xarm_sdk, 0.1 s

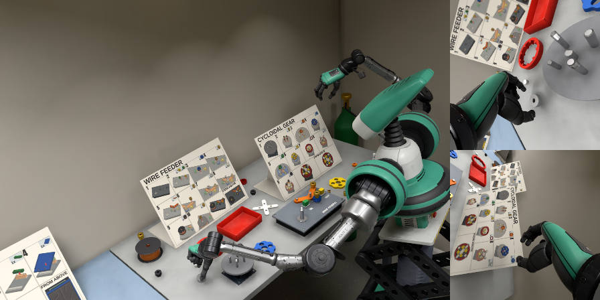R 486 -318 337, 31 -7 -95, 65 74 16, 32, tips 15 23 124, 24 70 125, 6 70 125, -10 40 66, -22 39 60. L 537 604 41, 23 25 -94, -74 68 0, 33, tips 15 -14 124, 15 -79 126, 7 -44 74, -10 -41 66, -21 -39 59. Base. Camera -353 1464 1169, 56 -68 -48, -81 -58 -12
right.set_servo_cartesian([485.8, -317.9, 336.8, 170.2, 16.1, 136.1])
right.set_gripper_position(283)
right.move_thumb(14.9, 23.2, 123.9)
right.move_index(24.2, 69.9, 124.8)
right.move_middle(6.2, 70.4, 125.1)
right.move_ring(-9.7, 40.1, 66.1)
right.move_little(-21.6, 39.3, 59.7)
left.set_servo_cartesian([537.4, 603.8, 41.4, -179.9, 19.7, -132.5])
left.set_gripper_position(291)
left.move_thumb(14.7, -13.6, 124.1)
left.move_index(14.7, -79.4, 125.8)
left.move_middle(6.6, -43.6, 73.8)
left.move_ring(-9.8, -40.5, 65.8)
left.move_little(-21.0, -38.7, 59.3)
base.move(0.0, 0.0, 0.0)

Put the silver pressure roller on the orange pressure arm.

right.set_servo_cartesian([485.8, -317.8, 336.8, 170.3, 16.1, 136.1])
right.set_gripper_position(285)
right.move_thumb(14.8, 22.4, 123.8)
right.move_middle(6.1, 70.3, 125.1)
right.move_ring(-9.8, 40.4, 65.5)
right.move_little(-21.6, 38.7, 59.9)
left.set_servo_cartesian([537.2, 605.2, 24.0, -179.9, 19.8, -132.6])
left.set_gripper_position(249)
left.move_thumb(14.7, -18.7, 124.1)
left.move_index(14.7, -74.4, 124.8)
left.move_middle(6.6, -44.2, 73.1)
left.move_ring(-9.9, -40.6, 65.8)
left.move_little(-20.7, -38.6, 59.3)
base.move(0.0, -0.1, 0.0)
